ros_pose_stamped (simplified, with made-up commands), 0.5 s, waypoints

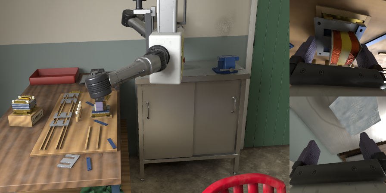R 48 -622 282, 0 0 -100, 0 100 0, 94. L 353 245 64, -2 7 -100, -24 97 7, 94. Base. Camera -167 1787 703, 16 -92 -35, -99 -16 -2
right_pose: {position: {x: 0.0476, y: -0.6219, z: 0.2822}, orientation: {x: 0.000, y: -1.000, z: 0.000, w: 0.000}}
right_gripper: {position: 0.0940}
left_pose: {position: {x: 0.3534, y: 0.2452, z: 0.0643}, orientation: {x: 0.120, y: -0.992, z: -0.034, w: 0.004}}
left_gripper: {position: 0.0940}
base: {forward: 0.0000, left: 0.0000, turn_left: 0.000}

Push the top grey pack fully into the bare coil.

right_pose: {position: {x: 0.0482, y: -0.6221, z: 0.2824}, orientation: {x: 0.000, y: -1.000, z: 0.000, w: 0.000}}
left_pose: {position: {x: 0.3518, y: 0.2429, z: 0.0563}, orientation: {x: 0.119, y: -0.991, z: -0.056, w: 0.007}}
base: {forward: -0.0001, left: 0.0000, turn_left: 0.000}
